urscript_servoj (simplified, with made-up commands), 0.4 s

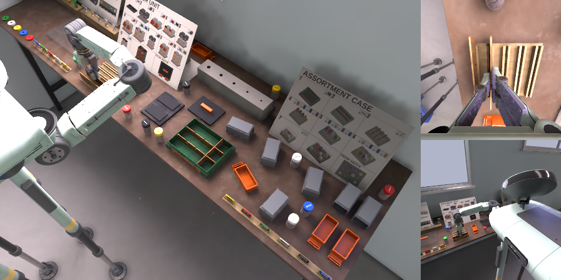R joints 16 104 -87 109 -76 88 3, 587 299 42, 0 0 -100, 100 -1 0, 2. Torso joints 586. Base. Camera 127 -807 1143, 41 37 -83, 67 -74 0
servoj([0.2801, 1.8141, -1.5266, 1.9020, -1.3271, 1.5327, 0.0582])
rq_move(251)
set_torso([0.586])
set_base([0.000, 0.000, 0.0000])

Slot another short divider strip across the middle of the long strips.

servoj([0.2842, 1.8619, -1.4628, 1.8713, -1.2639, 1.5835, 0.0439])
rq_move(255)
